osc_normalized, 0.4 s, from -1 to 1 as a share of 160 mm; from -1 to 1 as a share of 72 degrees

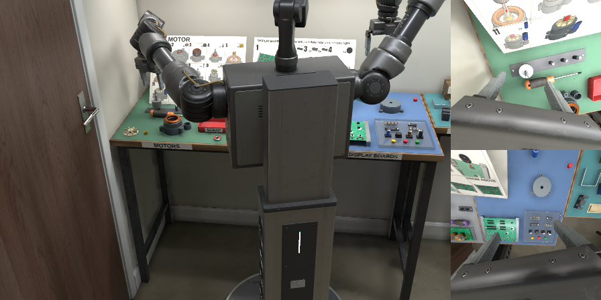R 441 -454 283, 0 0 -100, 0 -100 0, 110. L 685 423 126, 9 -9 -99, -66 -75 0, 81. Base. Camera -1297 297 962, 86 -7 -51, -11 -99 -4

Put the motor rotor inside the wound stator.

[0.000, 0.000, 0.000, 0.000, 0.000, 0.000, -1.00, 0.005, -0.022, -0.149, 0.000, 0.000, 0.000, 0.26, 0.000, 0.000, 0.000]
